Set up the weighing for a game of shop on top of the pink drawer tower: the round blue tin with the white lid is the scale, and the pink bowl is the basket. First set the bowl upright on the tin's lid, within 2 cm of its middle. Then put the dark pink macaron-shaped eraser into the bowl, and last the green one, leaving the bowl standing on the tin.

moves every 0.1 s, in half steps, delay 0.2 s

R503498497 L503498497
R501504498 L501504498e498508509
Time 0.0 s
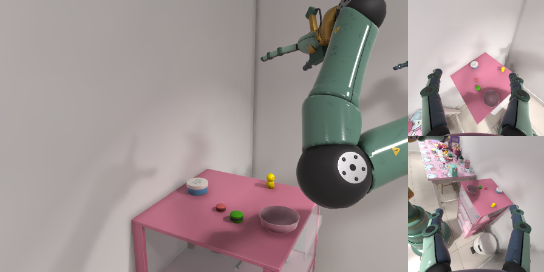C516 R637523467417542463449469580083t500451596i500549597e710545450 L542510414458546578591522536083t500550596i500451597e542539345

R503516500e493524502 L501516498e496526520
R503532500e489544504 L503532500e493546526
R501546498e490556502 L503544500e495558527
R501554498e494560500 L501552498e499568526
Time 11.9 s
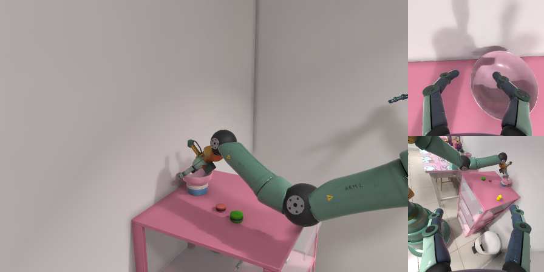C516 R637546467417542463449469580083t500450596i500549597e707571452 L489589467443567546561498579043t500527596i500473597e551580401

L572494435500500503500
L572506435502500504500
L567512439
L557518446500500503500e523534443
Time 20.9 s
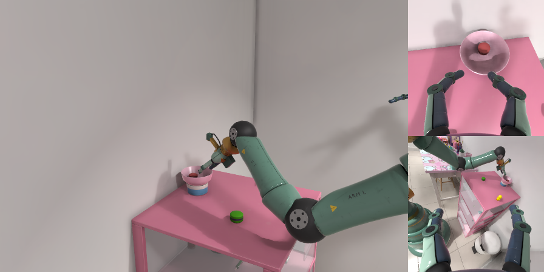C516 R637545467417542463449469580083t500450596i500549597e707571452 L504585461448571548567500574030t500521596i500480597e551585394

L564506408503494503500
L561510412503494503500
L553514421503496503500
L543524439503496503500e538528441
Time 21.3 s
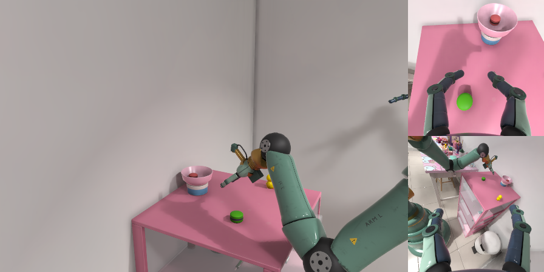C516 R637546467417542463449469580083t500450596i500549597e707571452 L517586441443568547564500577030t500521596i500480597e556596376

L528536461502496504500
L516532479
hold
L503502497
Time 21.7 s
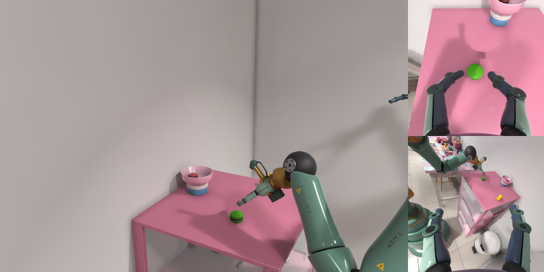C516 R637546467417542463449469580083t500450596i500549597e706571452 L525592429440566546562500579030t500521596i500480597e565602363

hold
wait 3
L499500502
hold
hold
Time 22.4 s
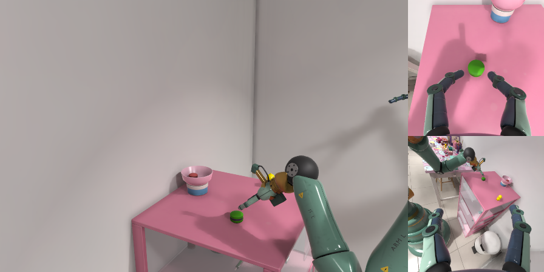C516 R637546467417542463449469580083t500450596i500549597e706571452 L525594429440566546562500579030t500521596i500480597e566603361

hold
L493516505t500509500i500491500
L485532511
L484536512t500508500i500492500
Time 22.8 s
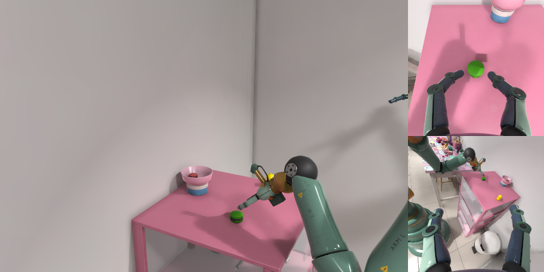C516 R637546467417542463449469580083t500450596i500549597e707571452 L524595430440566546562500579033t500522596i500478597e567603361

L485532511
L486528509
L491522508
hold
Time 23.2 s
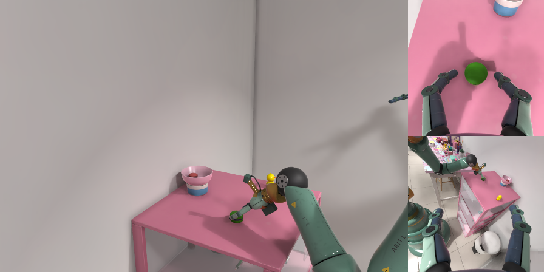C516 R637546467417542463449469580083t500450596i500549597e706571452 L521603433440566546562500579048t500530596i500471597e568605362

L498502499
hold
L501498498
Lt500495500i500505500
hold
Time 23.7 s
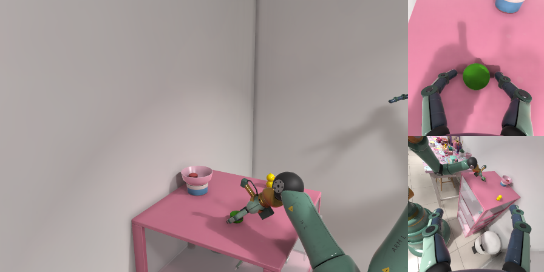C516 R637546467417542463449469580083t500450596i500549597e707571452 L520604433440566546562500579048t500530597i500471597e569605362

Lt500495500i500505500
Lt500495500i500505500
Lt500495500i500505500
Lt500495500i500505500
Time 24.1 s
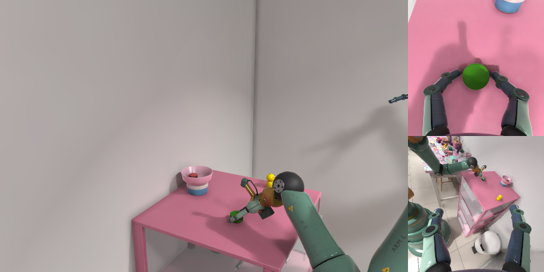C516 R637546467417542463449469580083t500450596i500549597e707571452 L520604434440566546562500579039t500525597i500475597e569605362

Lt500495500i500505500
Lt500495500i500505500
L501496498t500498500i500502500
L500480500500500497500t500495498i500509498e482490508
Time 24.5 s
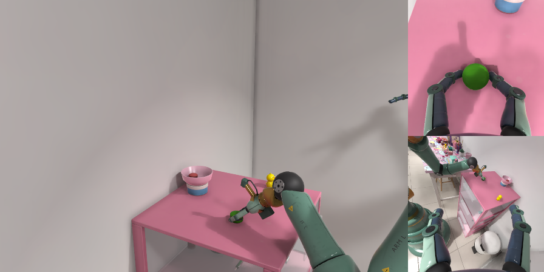C516 R637546467417542463449469580083t500450596i500549597e707571452 L520604434440566546562500579029t500520597i500480597e569605362

L495462506495502493500t500490497i500516495
L486448522492504491500t500488496i500518494
L479442540491504489500
L467444556488506487500t500489497i500515496
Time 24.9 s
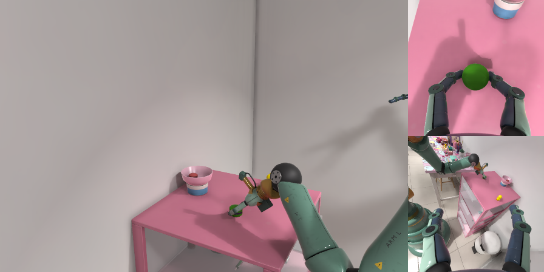C516 R637546467417542463449469580083t500450596i500549597e706571452 L519599435443569545562500578026t500519596i500481597e565603364

L461450567486506485500t500493498i500510497
L457458571486506485500t500495499i500508498
L455466573489506485500
L456470575489506485500t500494499i500510498
